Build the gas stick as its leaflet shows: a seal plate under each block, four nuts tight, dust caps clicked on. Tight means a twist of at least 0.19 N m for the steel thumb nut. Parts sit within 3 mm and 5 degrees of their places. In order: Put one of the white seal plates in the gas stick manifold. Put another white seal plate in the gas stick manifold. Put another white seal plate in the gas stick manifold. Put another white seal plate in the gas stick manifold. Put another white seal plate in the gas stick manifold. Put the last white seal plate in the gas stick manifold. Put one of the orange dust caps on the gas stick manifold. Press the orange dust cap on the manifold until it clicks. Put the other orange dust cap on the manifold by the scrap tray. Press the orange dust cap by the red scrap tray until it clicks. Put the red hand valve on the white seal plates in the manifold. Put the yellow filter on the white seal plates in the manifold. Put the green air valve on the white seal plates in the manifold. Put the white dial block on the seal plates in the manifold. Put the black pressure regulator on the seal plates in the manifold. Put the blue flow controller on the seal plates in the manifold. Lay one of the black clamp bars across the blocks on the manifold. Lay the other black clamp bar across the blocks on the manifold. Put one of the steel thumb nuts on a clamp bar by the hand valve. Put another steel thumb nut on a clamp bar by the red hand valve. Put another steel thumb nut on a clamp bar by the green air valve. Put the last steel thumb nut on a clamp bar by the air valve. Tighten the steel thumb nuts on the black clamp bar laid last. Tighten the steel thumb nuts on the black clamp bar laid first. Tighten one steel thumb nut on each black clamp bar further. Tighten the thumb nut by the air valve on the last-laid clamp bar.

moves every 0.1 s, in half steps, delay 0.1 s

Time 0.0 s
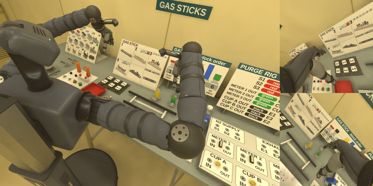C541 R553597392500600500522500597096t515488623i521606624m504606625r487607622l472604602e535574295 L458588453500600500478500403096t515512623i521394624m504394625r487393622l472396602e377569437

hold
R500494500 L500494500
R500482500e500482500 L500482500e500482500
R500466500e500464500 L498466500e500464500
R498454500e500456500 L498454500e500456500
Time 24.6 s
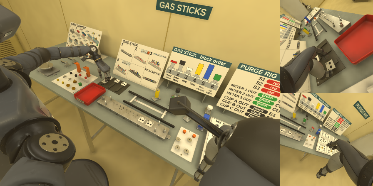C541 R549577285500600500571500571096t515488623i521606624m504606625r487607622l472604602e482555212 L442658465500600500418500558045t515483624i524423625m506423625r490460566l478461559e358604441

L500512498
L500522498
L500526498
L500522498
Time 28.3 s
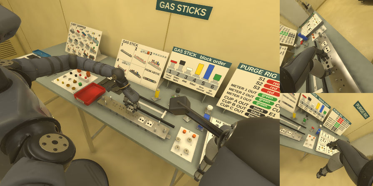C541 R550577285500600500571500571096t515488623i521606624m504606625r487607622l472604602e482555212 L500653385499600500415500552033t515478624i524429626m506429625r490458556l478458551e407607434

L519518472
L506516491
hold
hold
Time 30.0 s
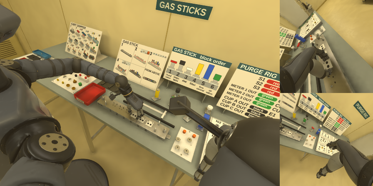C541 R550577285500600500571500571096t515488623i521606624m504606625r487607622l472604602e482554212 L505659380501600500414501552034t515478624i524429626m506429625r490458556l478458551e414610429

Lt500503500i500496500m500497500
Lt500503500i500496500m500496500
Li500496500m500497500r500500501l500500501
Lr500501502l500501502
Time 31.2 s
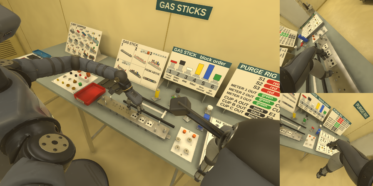C541 R550578285500600500571500571096t515488623i521606624m504606625r487607622l472604602e482554212 L502653388501600500414501552046t515483625i523422626m506423625r490459562l478460556e409607433

L471504600r500500502l500500502
L471508600500500502500r500500502e454496522
L471508600e458494519
L471508600l501500501
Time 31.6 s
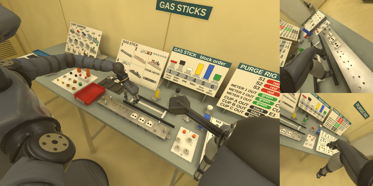C541 R549578285500600500571500571096t515488623i521606624m504606625r487607622l472604602e482555212 L496654410500600500414500552046t515483625i524422626m506423625r490459564l478460558e398606438

L471508600r500501501
L471508602
L469508602r500501501l500501501
L471506600
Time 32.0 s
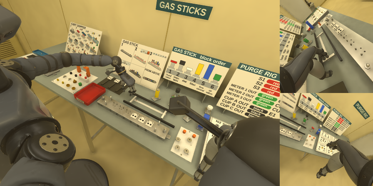C541 R549577285500600500571500571096t515488623i521606624m504606625r487607622l472604602e482555212 L489656432500600500414500552046t515483625i524422626m506423625r490460565l479460559e392607439

L472506598e493490504
L472508598
L473506594
L480506573
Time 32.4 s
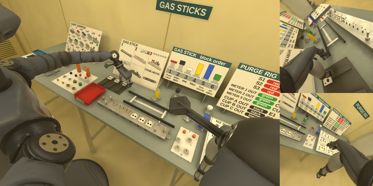C541 R549577285500600500571500571096t515488623i521606624m504606625r487607622l472604602e482555212 L483658454500600499414500552046t515483625i524422626m506423625r490460566l478461559e391606440

L485504552
L494500525
L498498508
hold
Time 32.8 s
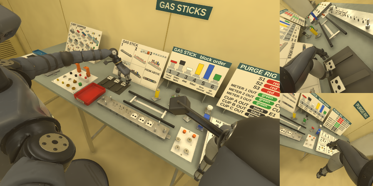C541 R550577285500600500571500571096t515488623i521606624m504606625r487607622l472604602e482555212 L481658461500600500414500552046t515483625i524422626m506423625r490460566l478461559e393606439

hold
L500512500
L500524498
L500528498500498500500
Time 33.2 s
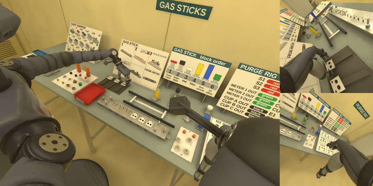C541 R549577285500600500571500571096t515488623i521606624m504606625r487607622l472604602e482555212 L481661461500600500414500552046t515483625i524422626m506423625r490460566l478461559e394607439

L500522498
L498514500
L500504500
hold
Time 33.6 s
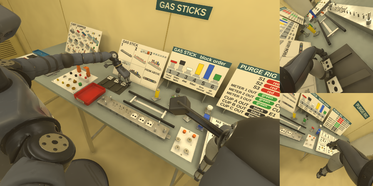C541 R549577285500600500571500571096t515488623i521606624m504606625r487607622l472604602e482555212 L481664461500600500414500551046t515483625i524422626m506423625r490460566l478461559e394609438

Lt500496500i500505500m500504500
Lt500495500i500506500m500505500
Lt500495500i500507500m500505500
Lt500495500i500505500m500505500
Lt501497499i499503499m500502499
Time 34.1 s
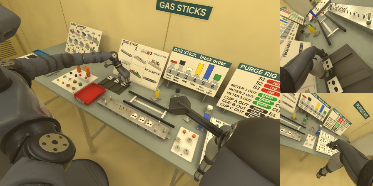C541 R549577285500600500571500571096t515488623i521606624m504606625r487607622l472604602e482555212 L481664461500600500414500551037t515479625i524428626m506427625r490460566l478461559e394609438

Lt501491498i499505498m500503498r500500498l501500499
Lt501486497i499507498m500505498r500500497l501500497
Lt501486497
L498496500t501486497i499508499m500506499r500500497l501500497
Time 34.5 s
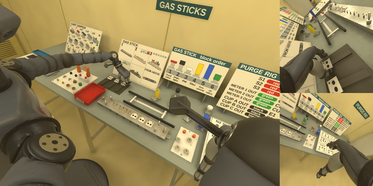C541 R550577285500600500571500571096t515488623i521606624m504606625r487607622l472604602e482555212 L481664461500600500414500551034t515478624i524429625m506429625r490460564l479461557e394609438

L499478494r500500497l501499498
L502460484l501499498
L507464452r500500497l500500498
L514480417e475490508
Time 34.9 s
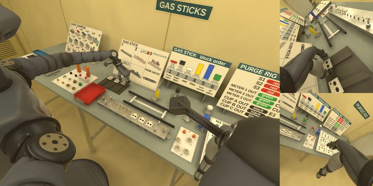C541 R550577285500600500571500571096t515488623i521606624m504606625r487607622l472604602e482555212 L482658458500600500414500551033t515477624i524429626m506429625r490460561l479460555e391607440

L515490397r500499497l500500498e480492507
L516490391e491502502
L516492391e498504500
L518494391r500499499l500499499
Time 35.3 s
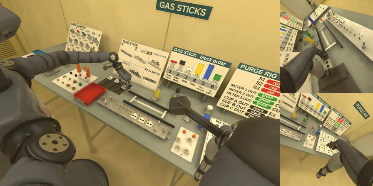C541 R549577285500600500571500571096t515488623i521606624m504606625r487607622l472604602e482555212 L485656435500600500414500551033t515477624i524429626m506429625r490459558l479460552e388606440

L516494391
L516492391
L516494391r500499499l500499499
L518494391
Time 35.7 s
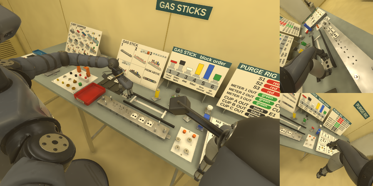C541 R549577285500600500571500571096t515488623i521606624m504606625r487607622l472604602e482555212 L489654414500600500414500551033t515477624i524429626m506429625r490459557l478459552e391607440

L518494393e544496488
L516496401
L511506431
L505516462
